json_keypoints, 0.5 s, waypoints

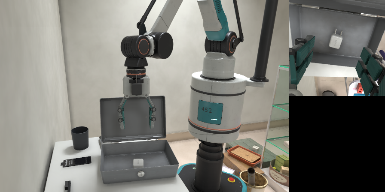R 655 -130 160, 7 6 -100, -54 84 1, 85. Camera 1244 230 469, -83 -47 -30, -49 87 1
{"arm": {"points": [646.7, -136.8, 279.5, 683.8, -173.5, 159.4, 626.9, -85.8, 160.6]}}

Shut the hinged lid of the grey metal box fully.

{"arm": {"points": [551.4, -213.0, 396.3, 608.0, -235.1, 280.4, 543.5, -152.8, 280.4]}}
